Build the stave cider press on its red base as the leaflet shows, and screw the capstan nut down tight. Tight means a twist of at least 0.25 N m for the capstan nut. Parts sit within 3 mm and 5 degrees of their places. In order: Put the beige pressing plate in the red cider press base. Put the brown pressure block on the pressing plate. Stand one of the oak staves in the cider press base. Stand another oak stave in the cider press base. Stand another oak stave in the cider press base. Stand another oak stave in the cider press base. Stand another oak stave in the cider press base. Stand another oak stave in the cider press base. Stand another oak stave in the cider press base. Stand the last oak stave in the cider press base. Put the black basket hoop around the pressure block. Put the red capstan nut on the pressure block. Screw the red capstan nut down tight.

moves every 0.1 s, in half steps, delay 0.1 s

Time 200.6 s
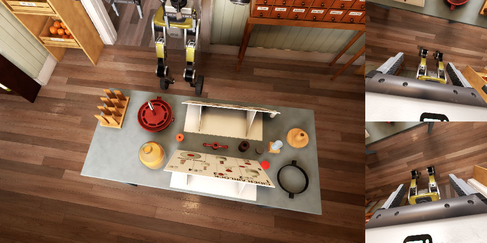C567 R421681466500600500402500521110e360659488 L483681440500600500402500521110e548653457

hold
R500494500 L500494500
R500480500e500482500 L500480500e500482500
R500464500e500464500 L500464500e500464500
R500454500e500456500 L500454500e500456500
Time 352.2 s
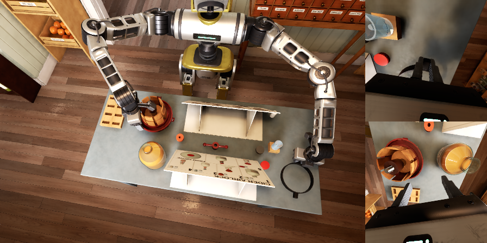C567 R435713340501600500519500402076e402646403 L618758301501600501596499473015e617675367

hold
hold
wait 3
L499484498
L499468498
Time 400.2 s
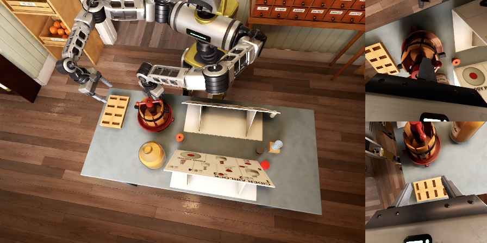C567 R394712376543590493484500401076e390657449 L449725373500600500579500439000e515651350

L505500475500480500500
L503500485500488500500
hold
hold
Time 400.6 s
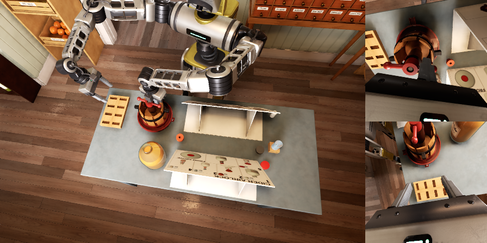C567 R394712376543590493484500401076e390657449 L451725369500600500587500450000e518651349

hold
L496500488500490500500
L494500477500480500500
L493500472500478500500
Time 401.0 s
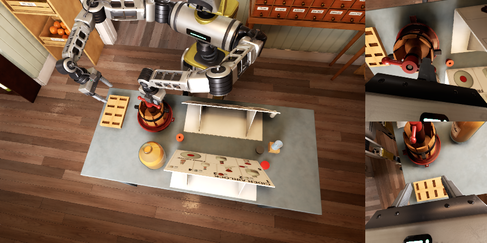C567 R394712376543590493484500401076e390657449 L450725367500600500589500455000e518651349

L491500474500478500500
L487500474500478500500
L484500477499478498500
L479502481499478498500
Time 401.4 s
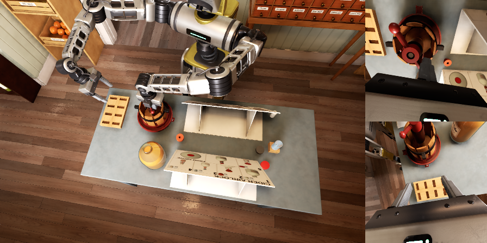C567 R394712376543590493484500401076e390657449 L448725362500600501595500470000e517652349

L476502486498478501500
L474502487498478501500
L472500491500478500500
L472500497500478500500
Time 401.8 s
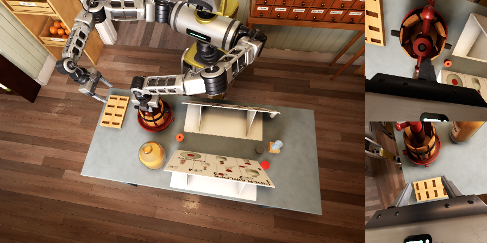C567 R394712376543590493484500401076e390657449 L443725359501600500599499487000e513653351

L470502501498478501500
L472500507498478501500
L475500510500478500500
L474500513501478502500
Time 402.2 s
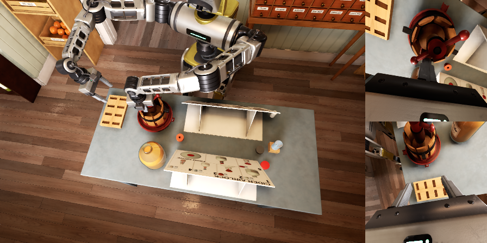C567 R394712376543590493484500401076e390657449 L437725359500600500600500504000e508655355

L477500516500480500500
L482500519500480500500
L484500521500478500500
L488500523500478500500
